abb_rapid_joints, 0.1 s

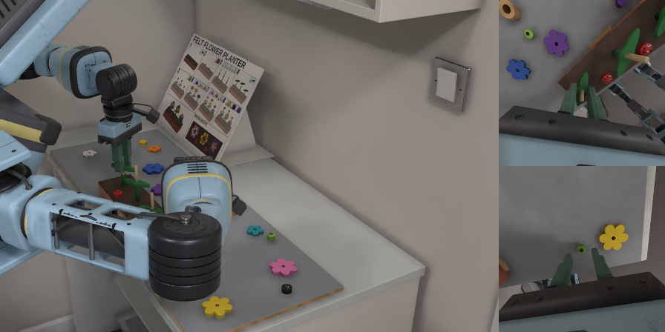R joints 131 74 -106 132 -92 83 -112, 379 -323 54, 0 0 -100, -17 -98 0, 36. L joints 126 28 -92 108 95 -89 14, 464 88 103, 0 0 -100, -91 -42 0, 20. Torso joints 356. Base. Camera -214 -1161 784, 59 68 -44, 76 -65 1
T_ROB_R: MoveAbsJ [130.8,74.1,-106.5,132.1,-92.3,83.4,-112.3], vmax, fine, tool0;
T_ROB_R: g_MoveTo 36.3;
T_ROB_L: MoveAbsJ [126.0,28.5,-92.2,108.1,94.6,-88.9,14.1], vmax, fine, tool0;
T_ROB_L: g_MoveTo 20.3;
Set_torso [356.4];
Set_base [0.0,0.0,0.0];

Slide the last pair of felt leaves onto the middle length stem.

T_ROB_L: MoveAbsJ [125.1,28.5,-92.7,108.2,93.6,-88.3,14.2], vmax, fine, tool0;
T_ROB_L: g_MoveTo 15.8;
Set_base [0.0,0.2,0.0];
